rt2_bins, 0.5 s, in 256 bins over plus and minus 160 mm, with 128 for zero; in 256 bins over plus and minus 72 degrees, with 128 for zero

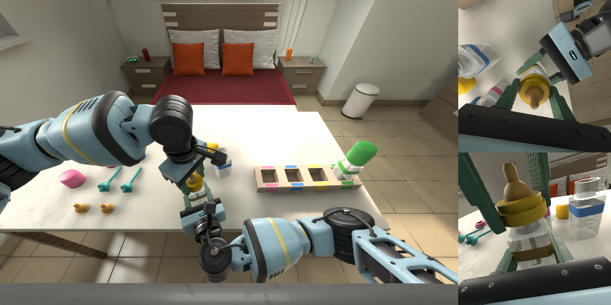R 445 105 54, 91 37 -17, 37 -93 0, 51. L 432 99 122, 0 -1 -100, -86 51 -1, 54. Base. Head 0 49. Camera 199 0 509, 66 0 -75, 0 -100 0

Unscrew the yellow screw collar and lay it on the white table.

0 128 128 128 128 128 128 162 128 128 128 129 128 212 152 128 128 128 128 128
